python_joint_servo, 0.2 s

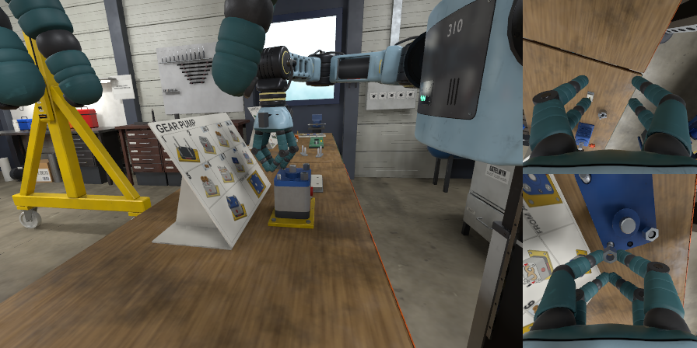R joints 95 40 -93 115 -87 88 94, 409 -102 150, 1 0 -100, -95 33 -1, 11, tips 18 -13 130, 19 14 130, -19 4 130, -19 -7 130. L joints 120 80 -90 110 -75 115 -131, 380 376 310, 0 0 -100, -96 -27 0, 57, tips 18 37 131, 19 -36 131, -19 -37 131, -19 37 131. Torso joints 753. Base. Camera 311 475 294, 21 -94 -27, -98 -21 -5
right.servo_j([1.657, 0.693, -1.630, 2.003, -1.520, 1.535, 1.640])
right.gripper.move(0.011)
right.move_thumb(0.018, -0.013, 0.130)
right.move_index(0.019, 0.014, 0.130)
right.move_middle(-0.019, 0.004, 0.130)
right.move_ring(-0.019, -0.007, 0.130)
left.servo_j([2.086, 1.405, -1.579, 1.926, -1.302, 2.006, -2.286])
left.gripper.move(0.057)
left.move_thumb(0.018, 0.037, 0.131)
left.move_index(0.019, -0.036, 0.131)
left.move_middle(-0.019, -0.037, 0.131)
left.move_ring(-0.019, 0.037, 0.131)
torso.move(0.753)
base.move(0.000, 0.000, 0.000)

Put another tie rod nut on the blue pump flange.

right.servo_j([1.649, 0.694, -1.635, 2.004, -1.529, 1.529, 1.640])
right.gripper.move(0.000)
right.move_thumb(0.018, -0.001, 0.125)
right.move_index(0.019, -0.006, 0.121)
right.move_middle(-0.019, -0.014, 0.119)
right.move_ring(-0.019, 0.012, 0.119)
left.gripper.move(0.058)
left.move_index(0.019, -0.037, 0.131)
